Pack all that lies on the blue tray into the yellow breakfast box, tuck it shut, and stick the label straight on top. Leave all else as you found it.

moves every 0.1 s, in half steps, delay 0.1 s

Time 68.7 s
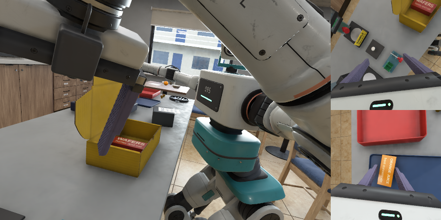C514 R445574610492593535591521465054e515517549 L467532305467592522584518551128e552511293

hold
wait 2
R502468500
R505440493498498500500
R518444468492492502500
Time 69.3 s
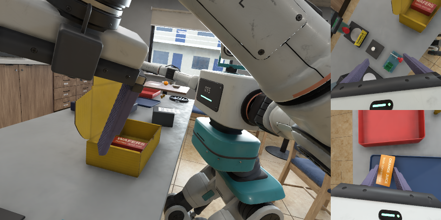C514 R446568609492594534591521465054e515515549 L467532305467592522584518551128e552511293

R534466444488484502500
R542478433486482503500
R548480413484480503500
R557480395484476503500
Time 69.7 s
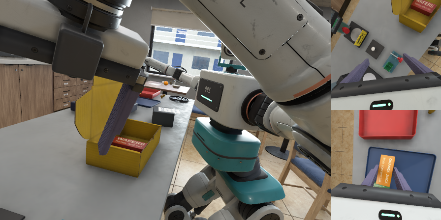C514 R454562594486596524595520476054e532519557 L467532305467592522584518551128e552511293

R561482384486474501500
R559484376486474501500
R555484375488474502500
R553482375488474502500
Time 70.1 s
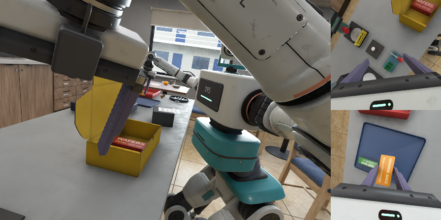C514 R467558569480597513597522493054e548526560 L467533305467592522584518551128e552511293

R550482374490474502500e531522500
R548484372492474502500e520518500
R544480373493472504500e508512498
R542476373494472501500
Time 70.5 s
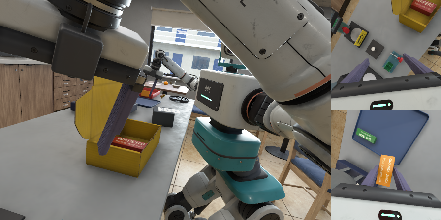C514 R477554542475597504596524511054e553530560 L467533305467592522584518551128e552511293

R536474373496474503500
R529478370498474502500
R523480367498472502500
R520482364498472502500
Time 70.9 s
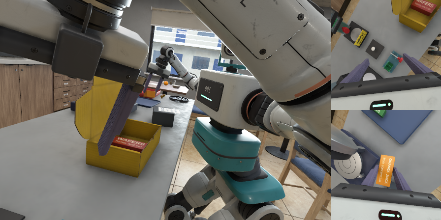C514 R484549514472596499592527530054e547525560 L467532305467592522584518551128e552511293

R520482364500472502500
R520484364502472502500
R516484364503472504500e404422460
R510486365503472504500e401416444
